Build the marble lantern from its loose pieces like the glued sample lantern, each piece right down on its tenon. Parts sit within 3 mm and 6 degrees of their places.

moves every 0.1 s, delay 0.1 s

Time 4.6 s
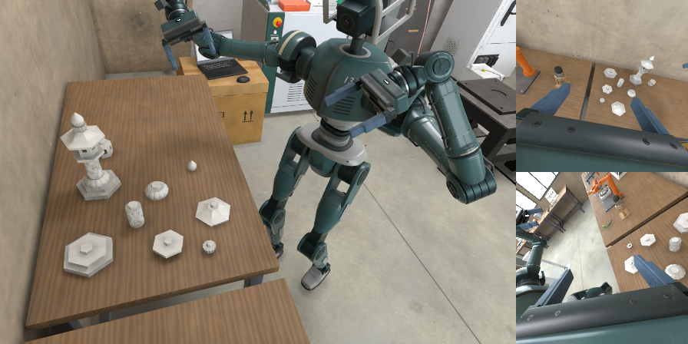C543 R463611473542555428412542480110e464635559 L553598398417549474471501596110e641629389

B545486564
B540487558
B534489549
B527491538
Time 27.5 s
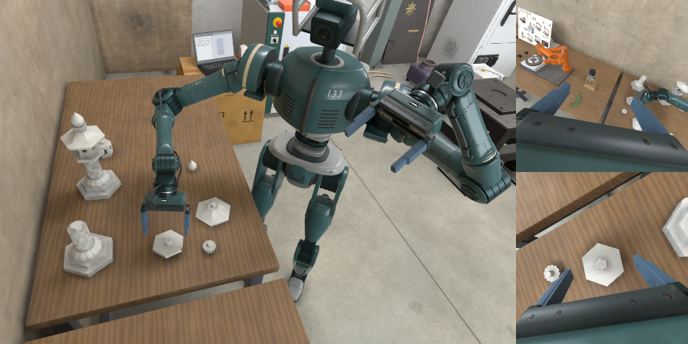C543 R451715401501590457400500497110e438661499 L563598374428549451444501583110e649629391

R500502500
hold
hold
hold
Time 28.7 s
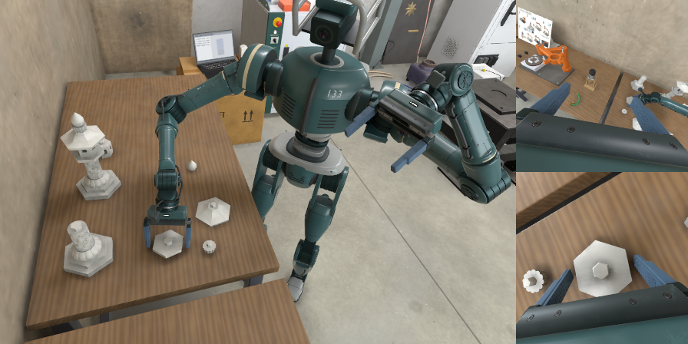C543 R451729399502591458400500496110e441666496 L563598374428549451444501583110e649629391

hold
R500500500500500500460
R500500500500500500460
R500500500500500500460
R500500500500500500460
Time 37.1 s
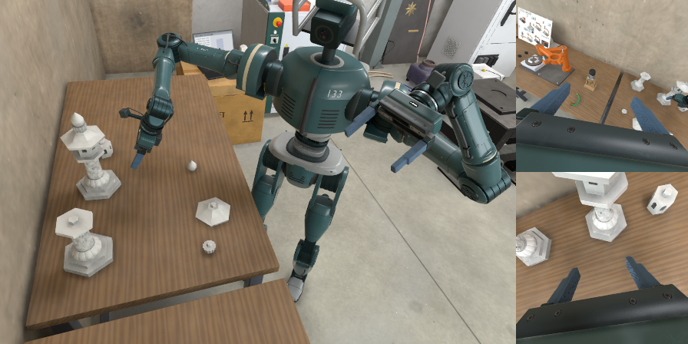C543 R416692462455589495489500599084e436629536 L563598374428549451445501583110e649629391

R485510551501517500500
R479510548500516500500
R472510545500516500500e512480515
R466510540501515500500e507490508
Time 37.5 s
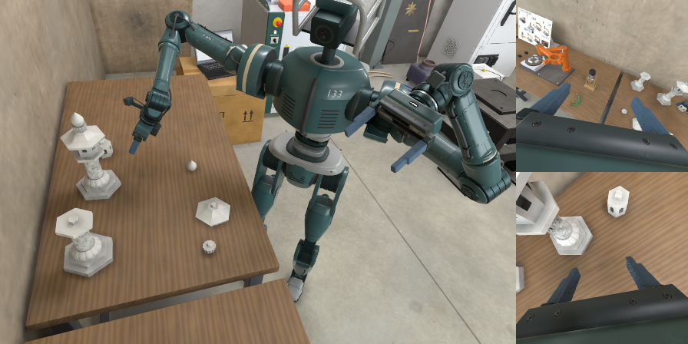C543 R409697485456589507515500599084e443613546 L563598374428549451445501583110e649629391

R462509535500514500500e504496505
R458509530500513500500e499503499
R455509523500512500500
R453510516501511500500
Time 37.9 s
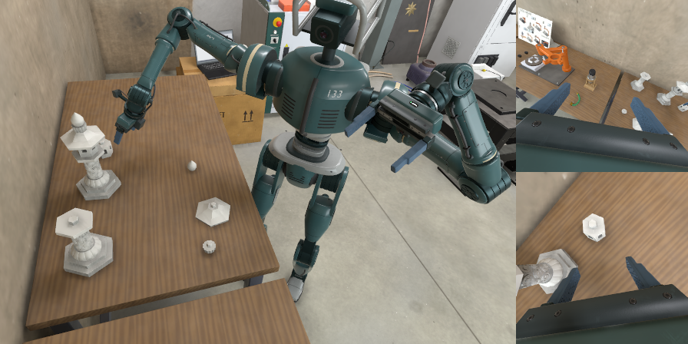C543 R392701500458589516535500594084e444611548 L563598374428549451445501583110e649629391

R452510511501509500500
R458510505500505500500
R467511502
R480510500500500501500
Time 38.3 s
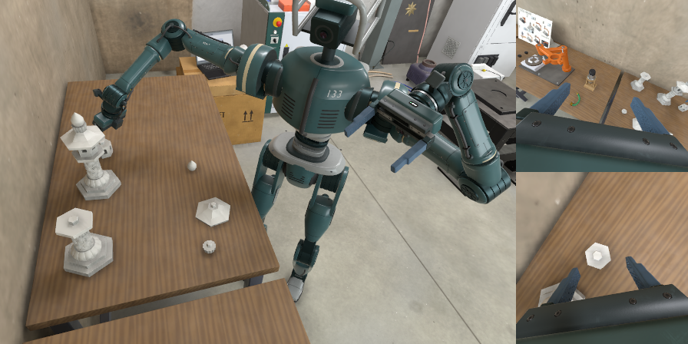C543 R372705505461590521546499589084e440620543 L563598374428549451445501583110e649629391

R491508499
R496505499
R498504499
hold
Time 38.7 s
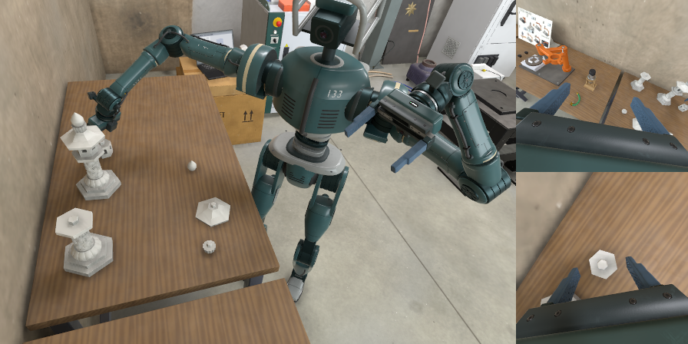C543 R368709506460589521546499589084e438624540 L563598374428549451444501583110e649629391

R500501500
hold
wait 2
R498508501
R496517502
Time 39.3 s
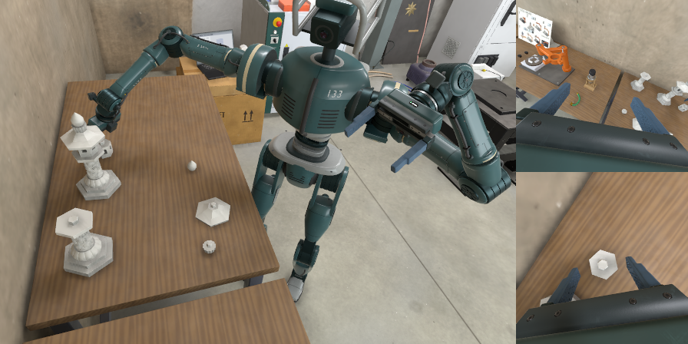C543 R368709506460589521546499589084e438625540 L563598374428549451444501583110e649629391

R496525502
R497528501
R498525501
R499519500500500501500
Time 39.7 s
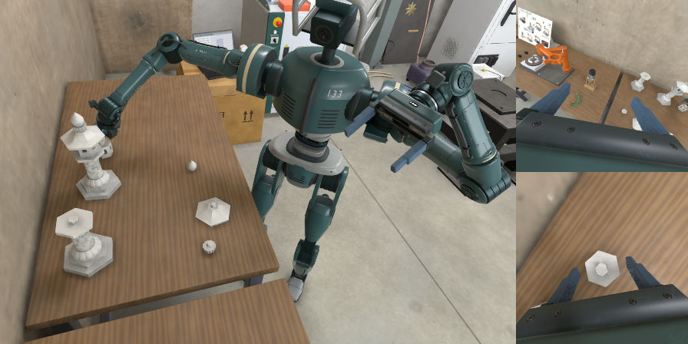C543 R366719506460589521546499589084e436630537 L563598374428549451445501583110e649629391

R500510500
hold
R500500501
R500500500500500500460
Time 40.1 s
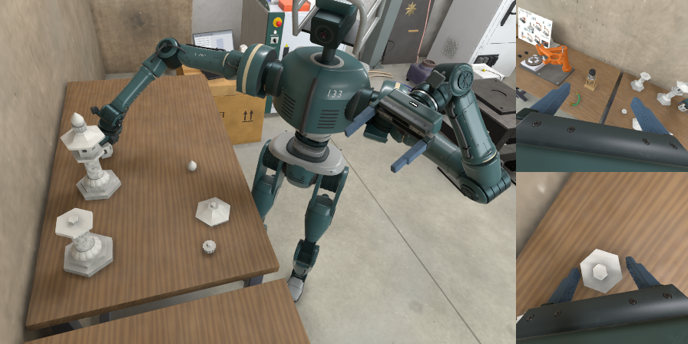C543 R366724506460589521546500589084e436633535 L563598374428549451445501583110e649629391

R500500500500500500460
R500500500500500500460
R500500500500500500460
R500500500500500500460
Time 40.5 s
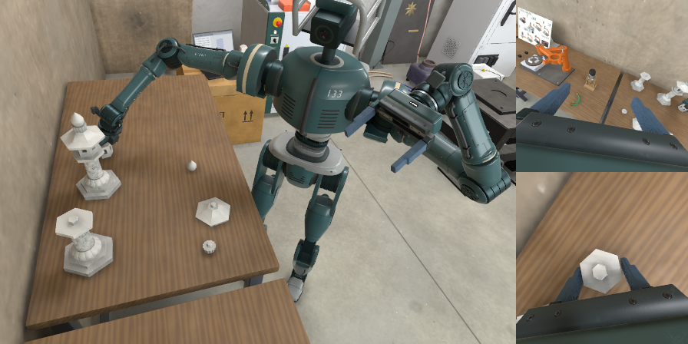C543 R366724507460589521546500589061e436633535 L563598374428549451444501583110e649629391

R500500500500500500490
R500500500500500500490
R500500500500500500490
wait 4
R502491500
R506482500
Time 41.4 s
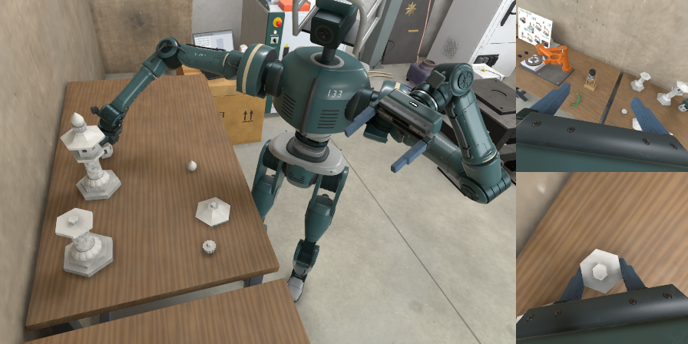C543 R367724506460589521546499589057e436633535 L563598374428549451444501583110e649629391

R518478499500498500500
R531478496500495500500
R541480494500492500500
R546483492500490500500
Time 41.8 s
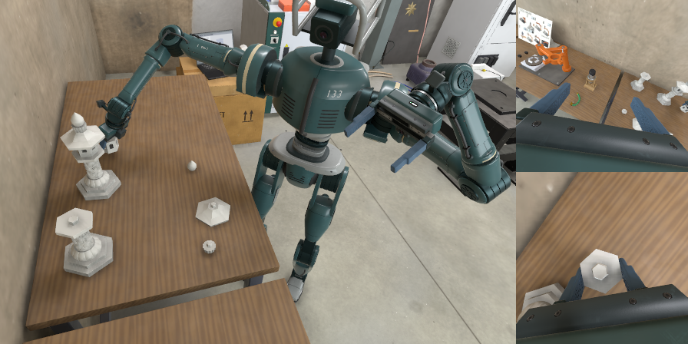C543 R376715505458589519541500591057e438624540 L563598374428549451444501583110e649629391

R548484487500488500500
R546484481500487500500
R544484475500486500500e506492507
R540484470500486499500
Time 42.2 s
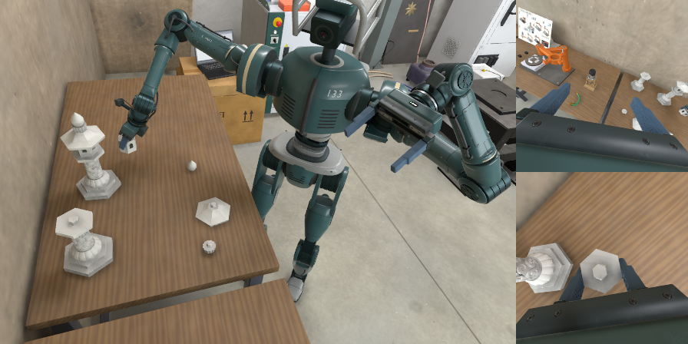C543 R397708497455589511523499597057e443613545 L563598374428549451444501583110e649629391

R535484465500485499500
R532484460500485500500
R527483455500484500500
R521483453500484500500
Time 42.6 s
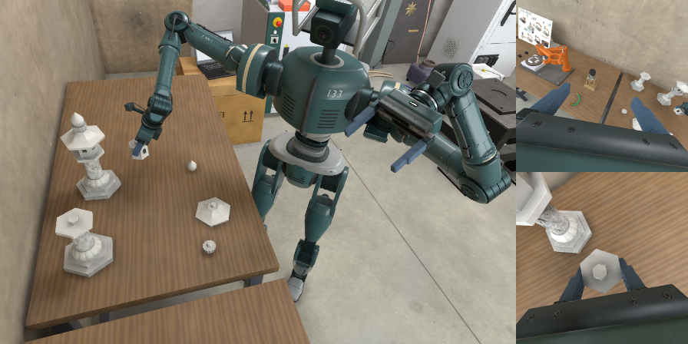C543 R411701480455589501500499600057e442614546 L563598374428549451444501583110e649629391

R514484452499484500500
R509484450499484500500
R502483449500484500500
R497483449500484501500
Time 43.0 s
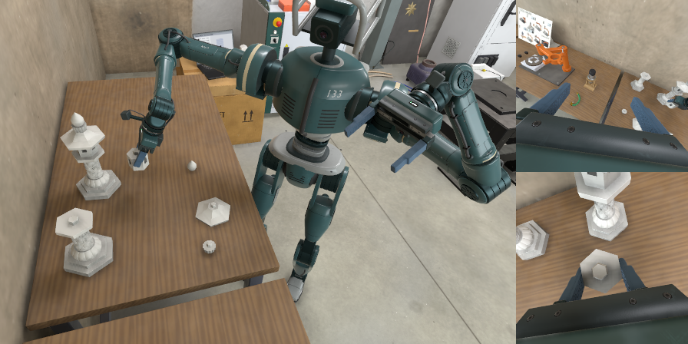C543 R416694458456589490476499597057e437626538 L563598374428549451444501583110e649629391

R492483450499484501500
R488483451499484500500
R486483452499485500500
R485484452499486501500
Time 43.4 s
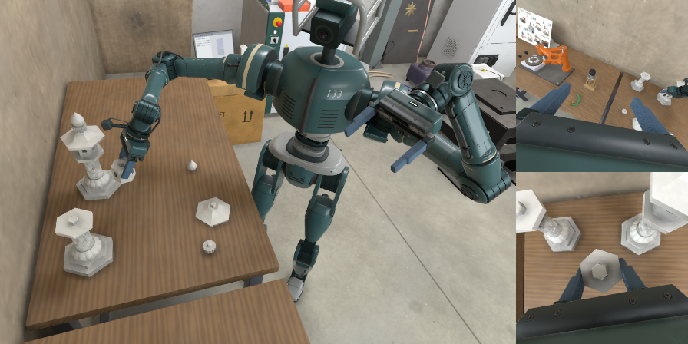C543 R411687436461590479453500588057e433640525 L563598374428549451444501583110e649629391

R485483452500486501500
R486483452500487501500e502508456
R485484452499488501500
R484485452499489501500
